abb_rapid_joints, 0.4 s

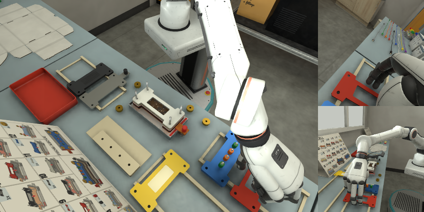R joints -63 57 44 17 63 -75, 320 781 32, -4 3 -100, -29 95 4, 66, tips 22 21 177, 34 108 178, 9 109 178, -14 58 92, -30 55 84. Torso joints 428. Base. Camera 632 753 561, -32 -48 -82, -85 53 2
MoveAbsJ [-63.1,57.5,44.4,17.3,63.3,-75.2], vmax, fine, tool0;
g_MoveTo 65.6;
Set_thumb [21.6,21.3,176.9];
Set_index [33.5,107.9,178.3];
Set_middle [9.1,108.5,178.4];
Set_ring [-13.9,58.1,91.9];
Set_little [-30.5,55.3,84.0];
Set_torso [427.7];
Set_base [0.0,0.0,0.0];

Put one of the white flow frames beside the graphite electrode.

MoveAbsJ [-62.9,53.4,44.7,14.4,65.8,-71.8], vmax, fine, tool0;
g_MoveTo 62.8;
Set_thumb [21.6,23.7,176.9];
Set_index [33.5,108.2,178.2];
Set_middle [9.0,108.6,178.4];
Set_ring [-13.9,57.1,93.5];
Set_little [-30.1,55.4,84.0];
Set_base [0.1,0.0,0.0];
